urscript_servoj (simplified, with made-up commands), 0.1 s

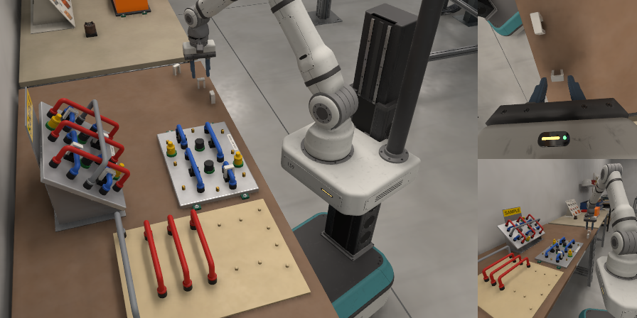R joints 80 33 96 0 51 -144, 158 -550 55, 0 0 -100, 90 -44 0, 41. Torso joints 453. Base. Camera 1025 783 978, -47 -60 -64, -79 62 0
servoj([1.3934, 0.5721, 1.6830, -0.0027, 0.8882, -2.5053])
rq_move(160)
set_torso([0.453])
set_base([0.000, 0.000, 0.0000])

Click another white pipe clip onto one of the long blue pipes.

servoj([1.3934, 0.5827, 1.6875, -0.0028, 0.8724, -2.5051])
